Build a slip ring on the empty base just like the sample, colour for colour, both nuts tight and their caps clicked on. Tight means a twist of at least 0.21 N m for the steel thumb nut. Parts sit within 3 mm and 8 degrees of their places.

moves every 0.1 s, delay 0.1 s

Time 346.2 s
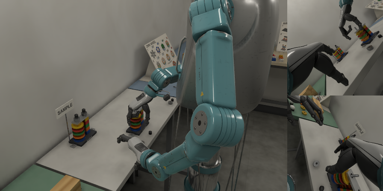C526 R491649490500600501404500473035t515513624i515581626m506544575e564597550 L482654446459577549549564441096t515512623i521394624m504394625e538576374

R505529492499493500500t500504500i500496500m500500499
R503525497499496500500t500499500m500499500
R501520499t500503500i500495500
R501516501t500501500
R501511501t500507499i500494499m500500499
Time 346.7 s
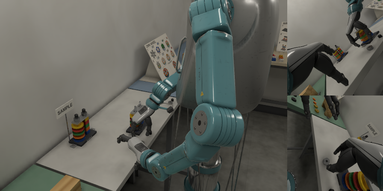C526 R493662487500600501407500463028t515517625i515576626m506543574e564597549 L482654446459577549549564441096t515512623i521394624m504394625e538576374

R500506500t500501500i500499500m500501500
Rt500504499i500495499m500501499
Rt500499500i500502500m500500501
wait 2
R500501500
R501503499
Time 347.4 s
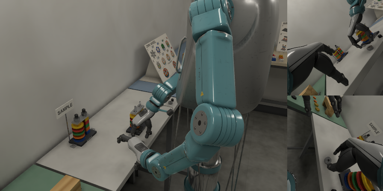C526 R493665487500600500407500464024t515520624i515574625m506543574e564597548 L482654446459577549549564441096t515512623i521394624m504394625e538576374

R501507499500499499500
R501509498
R500509498
R501508499
R501506500
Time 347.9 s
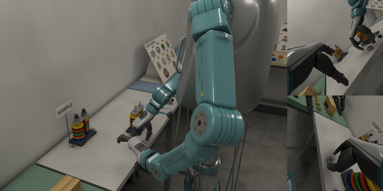C526 R494668487501600501407501463024t515520624i515574625m506543575e563597547 L482654446459577549549564441096t515512623i521394624m504394625e538576374

R501504500
R500502500
R500502500
hold
R499501500
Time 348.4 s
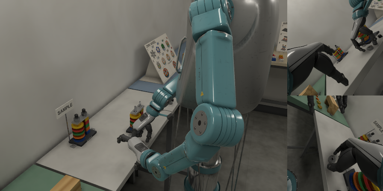C526 R494670487501600501407501463024t515520624i515574625m506543575e563597546 L482654446459577549549564441096t515512623i521394624m504394625e538576374

hold
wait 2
Rt500505500i500496500
hold
Ri500496500
Rt500503500i500496500
